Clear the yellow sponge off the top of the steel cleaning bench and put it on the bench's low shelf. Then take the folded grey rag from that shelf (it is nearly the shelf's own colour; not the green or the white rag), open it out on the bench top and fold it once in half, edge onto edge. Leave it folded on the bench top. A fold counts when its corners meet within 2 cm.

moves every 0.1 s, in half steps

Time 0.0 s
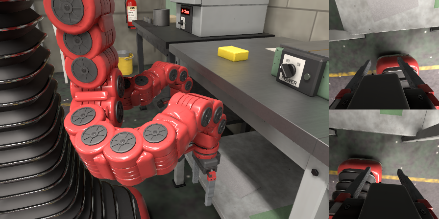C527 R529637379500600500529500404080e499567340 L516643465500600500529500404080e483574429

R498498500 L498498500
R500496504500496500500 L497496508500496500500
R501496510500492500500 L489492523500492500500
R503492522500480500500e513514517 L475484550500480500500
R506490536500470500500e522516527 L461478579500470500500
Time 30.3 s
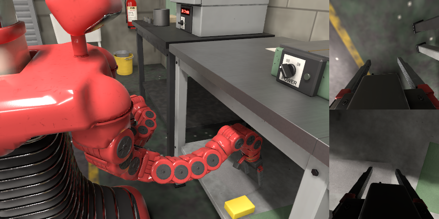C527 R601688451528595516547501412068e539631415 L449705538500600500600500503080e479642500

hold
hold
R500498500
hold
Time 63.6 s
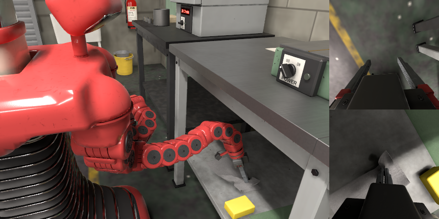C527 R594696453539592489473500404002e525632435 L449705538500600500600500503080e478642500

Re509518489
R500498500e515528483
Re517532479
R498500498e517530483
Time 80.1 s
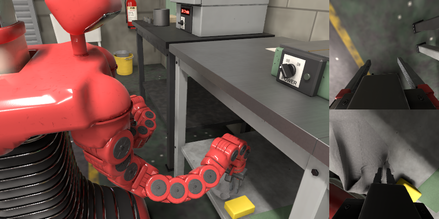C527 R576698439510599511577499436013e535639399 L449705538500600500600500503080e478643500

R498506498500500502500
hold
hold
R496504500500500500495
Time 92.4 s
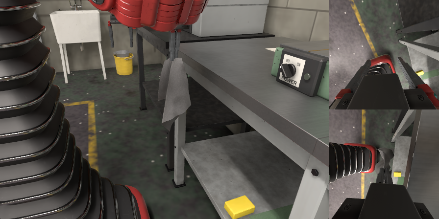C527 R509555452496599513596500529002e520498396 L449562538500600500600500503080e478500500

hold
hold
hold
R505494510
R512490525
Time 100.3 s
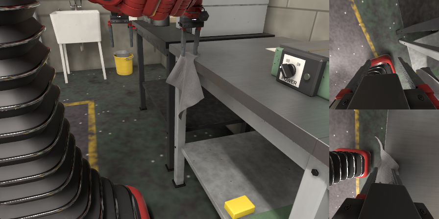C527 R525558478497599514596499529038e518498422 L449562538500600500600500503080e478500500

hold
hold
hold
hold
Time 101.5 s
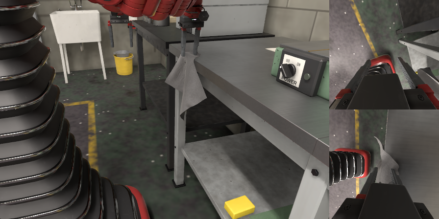C527 R525558478497599514596499529038e518498422 L449562538500600500600500503080e478500500

hold
hold
hold
hold
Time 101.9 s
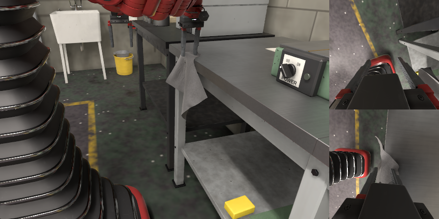C527 R525558478497599514596499529038e518498422 L449562538500600500600500503080e478500500

hold
hold
hold
hold
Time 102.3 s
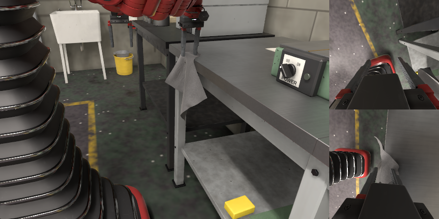C527 R525558478497599514596499529038e518498422 L449562538500600500600500503080e478500500

hold
hold
hold
hold
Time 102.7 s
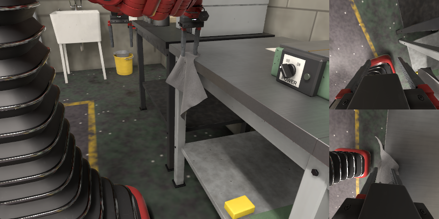C527 R525558478497599514596499529038e518498422 L449562538500600500600500503080e478500500

hold
hold
hold
hold
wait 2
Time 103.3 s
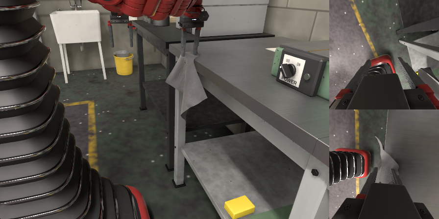C527 R525558478497599514596499529038e518498422 L449562538500600500600500503080e478500500

hold
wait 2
R508502501
R518502505
R539502512
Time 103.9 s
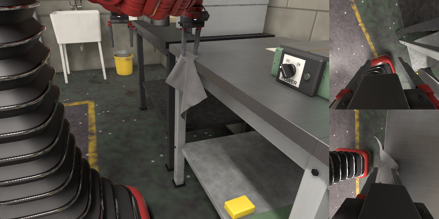C527 R525558479497599514596499529038e518498422 L449562538500600500600500503080e478500500

R557500516
R573500519500502502500
R581500519500506500500
R587502518500512500500
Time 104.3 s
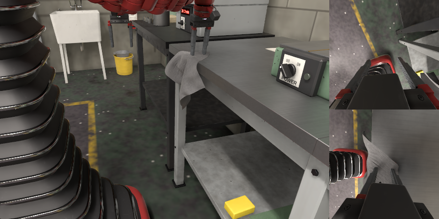C527 R536558482496599514596500528038e519496428 L449562538500600500600500503080e478500500

R589502518500518498500e498470562
R591502514502522498500e502464564
R591502510504526498500
R588502502508528499500
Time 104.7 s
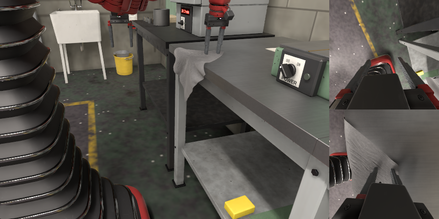C527 R550558485497599515598501517038e519491438 L449562538500600500600500503080e478500500

R590502496514530497500
R589500488520534499500
R593502482524536496500e532490470
R589500474526538498500e532490466
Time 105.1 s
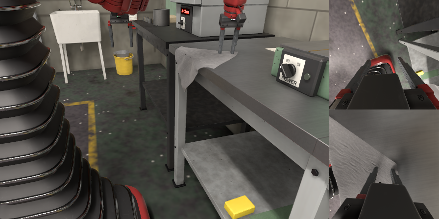C527 R564558484500597523600500500038e524487438 L449562538500600500600500503080e478500500

R586500466524538496500
R576500459520538499500
R571502449514536499500
R562502438508534501500
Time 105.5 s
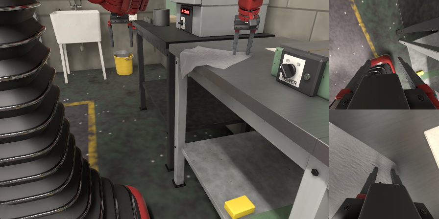C527 R577557479507594534598500480038e529486432 L449562538500600500600500503080e478500500

R555502426500532502500
R549504415494532502500
R540504409488530505500
R536504406486530507500
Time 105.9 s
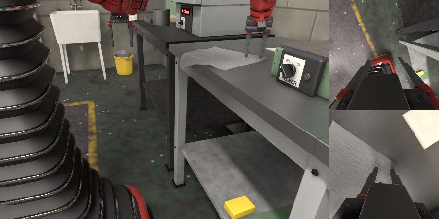C527 R585557468512594532593501464038e532484428 L449562538500600500600500503080e478500500

R534504402484530507500
R536504402484530507500
R534504406484528507500
R527502422488524507500
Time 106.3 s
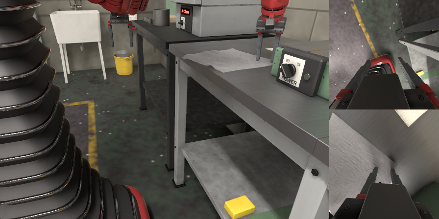C527 R590557455512596523587501451038e535483423 L449562538500600500600500503080e478500500

R520502441490518505500
R510502463
hold
hold
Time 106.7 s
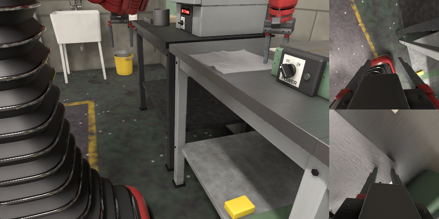C527 R594558446512598517582500443038e538482421 L449562538500600500600500503080e478500500

hold
hold
R498486498
R496470500500498500503
R492462506502486500500
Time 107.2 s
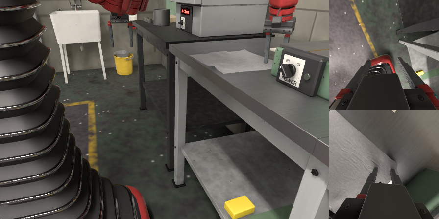C527 R594557445512598517582500442038e537481421 L449562538500600500600500503080e478500500

R485464515502472500507
R481474521504458500500
R477482523504452500503
R477486523504448502500
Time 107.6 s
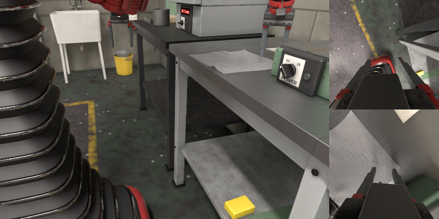C527 R591552449509598520591500458048e538481420 L449562538500600500600500503080e478500500

R478486525506448500504e513506491
R475488524504448500500
R475488524506448500503
R477486523504448500500
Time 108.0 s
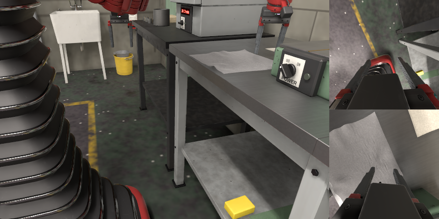C527 R588550452504597523598501482055e539482418 L449562538500600500600500503080e478500500

R478486525506448500504
R477486521504450500500
R477488521504452500500
R481486519504460500500
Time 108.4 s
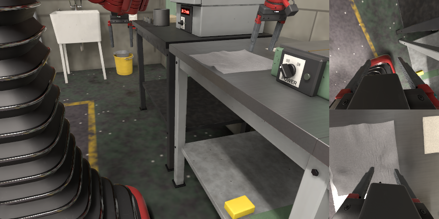C527 R585548457496597526599500514059e542483418 L449562538500600500600500503080e478500500

R487488513504470500500
R490492507502482502500
hold
R496498498
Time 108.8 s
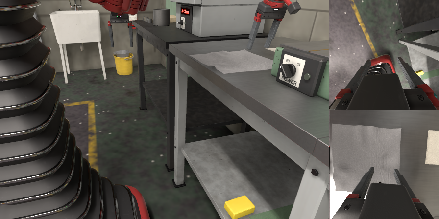C527 R583547459493596526596500526059e544482419 L449562538500600500600500503080e478500500

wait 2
R498498498
hold
R496498498
R496498496
hold
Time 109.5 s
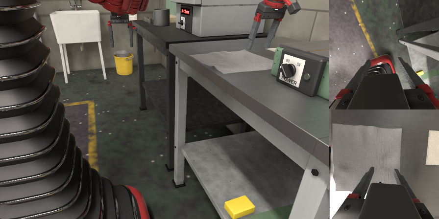C527 R583547459492596526596500527059e544483419 L449562538500600500600500503080e478500500

hold
hold
R504508502502498500500
R510518505502496500500
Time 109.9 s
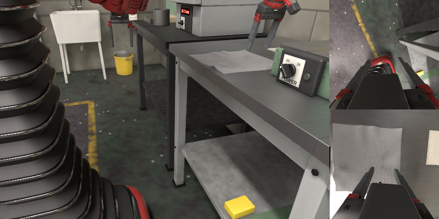C527 R583548459492596526596500527059e544483419 L449562538500600500600500503080e478500500

R519536511502494500500
R521546515500492500500
R517546511500494498500
R508538505
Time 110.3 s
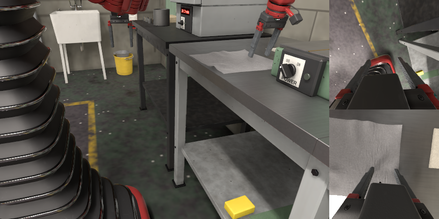C527 R586555461490596526595501531059e547481423 L449562538500600500600500503080e478500500

R504526500
R498516498
hold
R498506498
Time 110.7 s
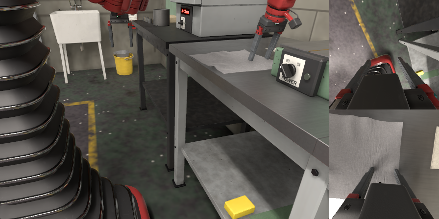C527 R587557461492596526595500531059e547483423 L449562538500600500600500503080e478500500

hold
hold
hold
R492506497500500502490
R486506495500500500490e488510501
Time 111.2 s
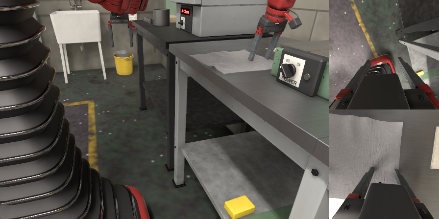C527 R587557461492596526595500531059e548483423 L449562538500600500600500503080e478500500

R482506493500500500490e484516497
R477504491500500500490e484520495
R477506491500500502490
R477506489500500502490
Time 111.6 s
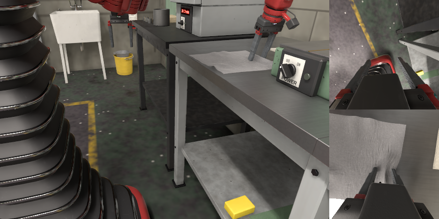C527 R584557461492596527595499531039e545485422 L449562538500600500600500503080e478500500

R477506489500500502490
R477504491498500502490
R479502491498500500490
R479500491498500502490
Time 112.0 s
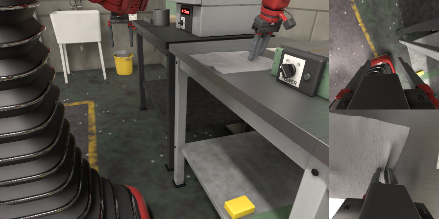C527 R581557459492596526595499531019e543488420 L449562538500600500600500503080e478500500

R484498495500500502490
R490496497500500502491
R496494496500500500495
R498494496500500500495
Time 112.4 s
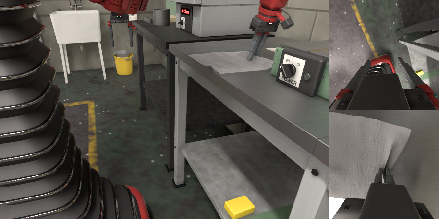C527 R580557459491596526595500531010e542489418 L449562538500600500600500503080e478500500

R498494498500500500493
R498496498
hold
hold
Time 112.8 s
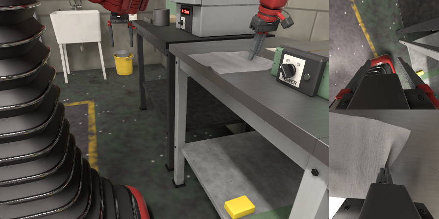C527 R580557459491596526595500531002e542489418 L449562538500600500600500503080e478500500

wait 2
R496488496502502498500
R492474495504502494500
R483454491505500488500
R471440488507500484500
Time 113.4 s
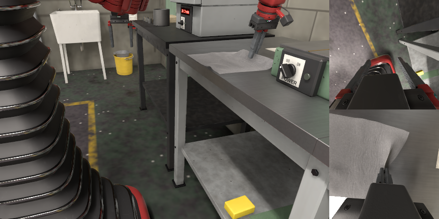C527 R579554459494596527595497530002e540490415 L449562538500600500600500503080e478500500

R457434483507500480500
R440440478509500477500
R428454477509498477500
R420470475509496477500
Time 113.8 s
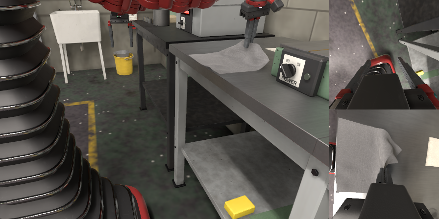C527 R573545456506595530594485530002e536493399 L449562538500600500600500503080e478500500

R418488473509498477500
R416506473509498479500
R422524473509500479500e449540423
R430534476509498481500e448548437
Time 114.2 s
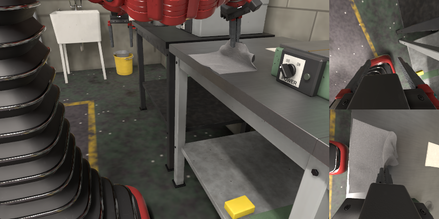C527 R559544452520592534591470530002e529496385 L449562538500600500600500503080e478500500

R443544480509500483500e445556451
R455544485507500488500e449548461
R467538490505500490500
R478528493
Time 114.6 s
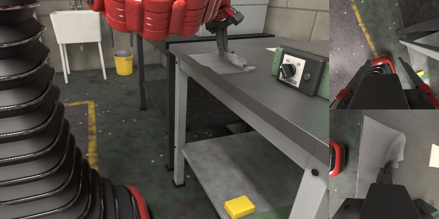C527 R551551450527589538588462528002e521503378 L449562538500600500600500503080e478499500

R486518493
R494508496502500498500
hold
R498498498
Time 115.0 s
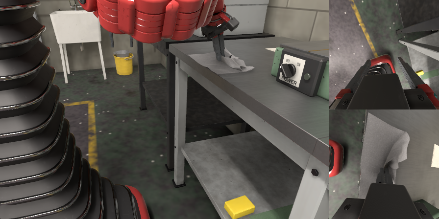C527 R550554449528588538587460529002e519505376 L449562538500600500600500503080e478499500

hold
hold
hold
R500496500500500500510
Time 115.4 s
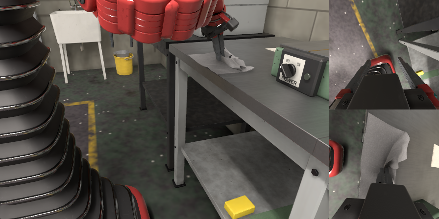C527 R549554449528588538587460528002e518505376 L449562538500600500600500503080e478499500

R500496498500500500517
R498492498
R498490498500500500511
R496486498500506500500
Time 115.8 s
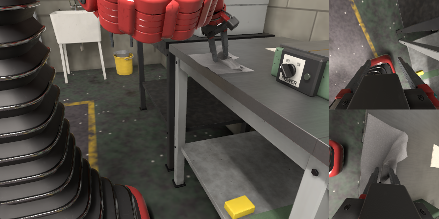C527 R549553449528588538587460528030e519505376 L449562538500600500600500503080e478499500

R496484496500512504507
R494478494499526508500e507490518
R492474493499536512506e516476523
R492470493497544514500e520466529
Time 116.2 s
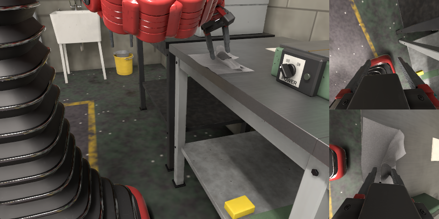C527 R549550449529589534592464516043e520503378 L449562538500600500600500503080e478500500

R492470493497548516504e522458531
R494476494497548518500e522466537
R498480498499548518500e523468539
R504488502497548516500
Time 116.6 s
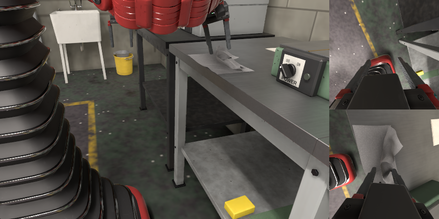C527 R548546448529592525596473492047e523498383 L449562538500600500600500503080e478500500

R508492505497548516500
R513498509497548516500e513492553
R517502509497550518500e513492549
R521502513497550516500e513488553
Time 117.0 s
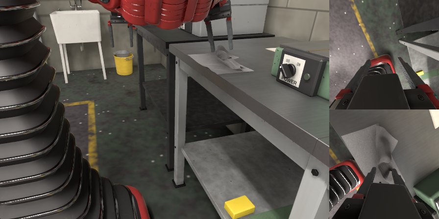C527 R550546449526595518593480470047e525496391 L449562538500600500600500503080e478499500

R521502513497550516500e511492553
R521504513497550516500e512488555
R519504511497550516500e509484550 Le500504498
R519504511497552516500e509478548
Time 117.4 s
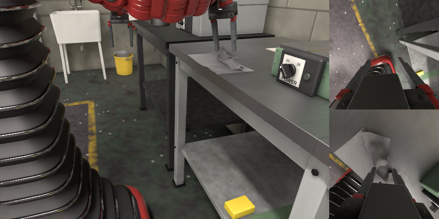C527 R554547452519598509581489443047e527494399 L449562538500600500600500503080e478499500

R519502511499552516503e505478550 Le498510498
R519502513499552516500e503480552 Le500504498
R519504513499550516500e499482554 Le500502498
R519504513497550516500
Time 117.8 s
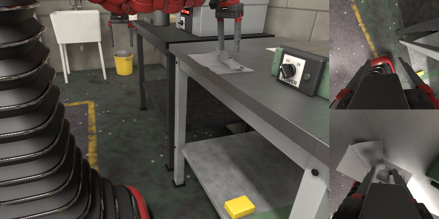C527 R557548454511599504563496422050e528491407 L449562538500600500600500503080e478500500

R517504513497548514500
R517502515497548514500
R517502513499546514500
R515502509499538512500
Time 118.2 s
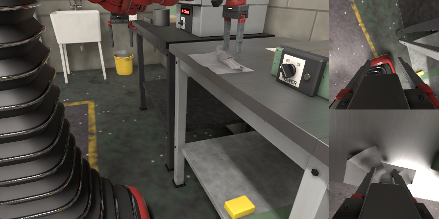C527 R560549456503600501540499408050e528489417 L449562538500600500600500503080e478500500

R508500507499528508500
R504500504498516504500
hold
hold
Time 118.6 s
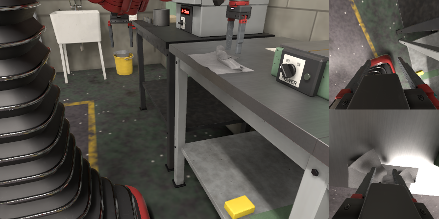C527 R561550457499600500531500405050e528487422 L449562538500600500600500503080e478500500

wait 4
R500496498
hold
hold
hold
R501500488500500500494
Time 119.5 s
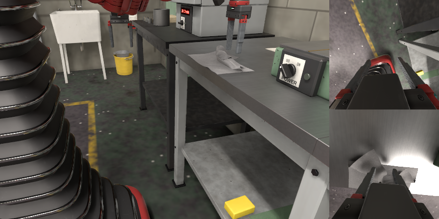C527 R562549457500600500531500405050e528487423 L449562538500600500600500503080e478500500

R502506476500500500482
R507516455
R510526441502498500494e520526439
R512534439e522536434
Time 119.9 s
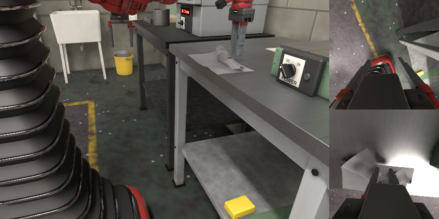C527 R563552451500600500532500405026e529489417 L449562538500600500600500503080e478500500

R507538449e521542447
R504532470
R497526484
R483516489 L498498498
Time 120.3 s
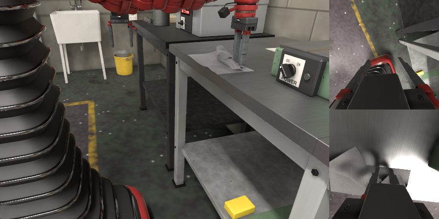C527 R564557446500600500532500405026e531494410 L449562538500600500600500503080e478500500

R465508486500502500500
R445502481500504500500
R430502476500506500500
R420502475
